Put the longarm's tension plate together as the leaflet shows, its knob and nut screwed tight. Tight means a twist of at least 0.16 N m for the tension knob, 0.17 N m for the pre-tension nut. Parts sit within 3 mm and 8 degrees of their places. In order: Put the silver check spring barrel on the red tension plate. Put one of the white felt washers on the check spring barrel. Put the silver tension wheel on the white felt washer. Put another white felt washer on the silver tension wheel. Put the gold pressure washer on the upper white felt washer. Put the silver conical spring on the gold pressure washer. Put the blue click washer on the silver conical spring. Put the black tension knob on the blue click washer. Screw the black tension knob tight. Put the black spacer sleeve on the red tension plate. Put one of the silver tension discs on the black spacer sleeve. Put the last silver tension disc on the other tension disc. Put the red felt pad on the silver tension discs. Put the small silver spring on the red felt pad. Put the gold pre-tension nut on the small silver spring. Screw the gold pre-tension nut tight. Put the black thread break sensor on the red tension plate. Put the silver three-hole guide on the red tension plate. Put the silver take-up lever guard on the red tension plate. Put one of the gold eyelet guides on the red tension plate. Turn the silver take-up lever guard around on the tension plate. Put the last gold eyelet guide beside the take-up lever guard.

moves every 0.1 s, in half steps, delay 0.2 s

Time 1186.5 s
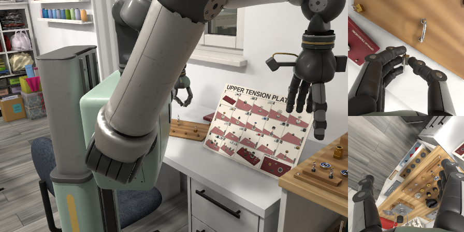C522 R570565408500600500512500599126t500425645i523574647m500574647r477574647e506499368 L511632641510600501400510499009t500513644i523492645m500486647r477492644e476517576

L584494497500470498500
L588494497500472498500
L588494497502472498500t500494498m500511496
L588494495502472498500t500495498m500510496r500500501
L588494493500472498500i500499501m500509497r500499501
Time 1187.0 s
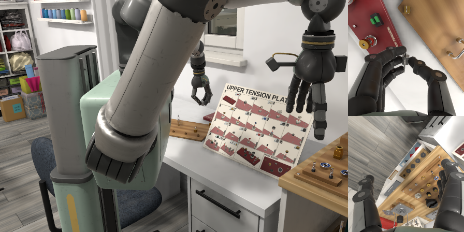C522 R570565408500600500512500599126t500425645i523574647m500574647r477574647e506499368 L535631640510599503405510472009t500513645i523492645m500486647r477492645e485521579

L588494495500470498500t500496499
L588494495500470498500t500497499i500498501m500508497r500499500e566526504
L588496497500472498500t500498499r500498500
L578504497502474500500m500507498
L564518496500476498500t500498499i500498500m500506498
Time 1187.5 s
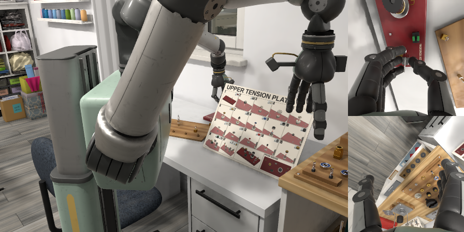C522 R570565408500600500512500599126t500425645i523574647m500574647r477574647e506499368 L560630639509599506416511446010t500514645i523490646m500486647r477491645e499527582

L542536499500484498500t500496498i500499500m500507498
L520548501t500495498i500501500
L506548502t500493497m500508497r500501499
L502544502t500492497i500502499m500509497r500502500
L502530500
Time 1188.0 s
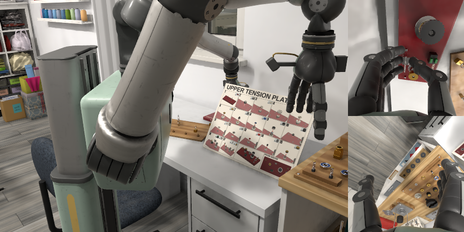C522 R570565408500600500512500599126t500425645i523574647m500574647r477574647e506500368 L573639639508599507425511435010t500514645i523489646m500487647r477490645e512536583

L500520500r500501500
Lt500494498
L496500498
Lt500495498m500508497
Lr500499500
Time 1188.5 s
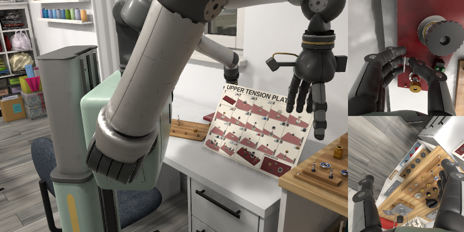C522 R570565408500600500512500599126t500425645i523574647m500574647r477574647e506500368 L574646640509599507425511435009t500513645i523491645m500486647r477491645e513542585

Lt500496499i500499501
L498498498m500509497
L498500498
L500500498m500508497
L500500498498498498500t500496498m500507497
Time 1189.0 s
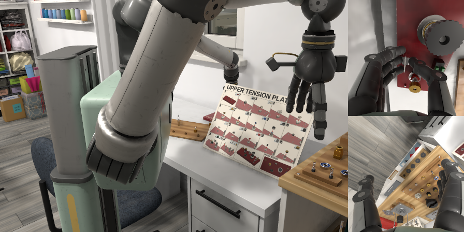C522 R570565408500600500512500599126t500425645i523574647m500574647r477574647e506500368 L573646640509599507425511435010t500514645i523490646m500487647r477491645e513542585

L498500498t500497499i500499500r500499501
Lm500506498
L496498498t500496499m500507498
L496500498
L498502498
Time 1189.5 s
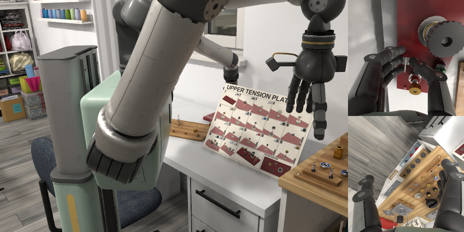C522 R570565408500600500512500599126t500425645i523574647m500574647r477574647e506500368 L574647640510599506426511434010t500515645i523489646m500487647r477489646e513543586

L498502498t500496499m500506498
L498504498t500497499
L498504498i500499500m500505498r500499500
L498502498t500498499
L498502498
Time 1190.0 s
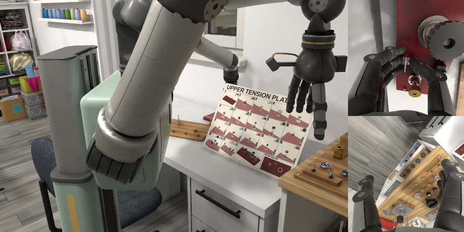C522 R570565408500600500512500599126t500425645i523574647m500574647r477574647e506500368 L573649640509599506426511434010t500515646i523489646m500487647r477489646e513543586

L496502498
L496502498t500496499i500501500m500506498r500501500
L498502498t500495498m500507498
L498502498t500494498i500502500
Lt500495498
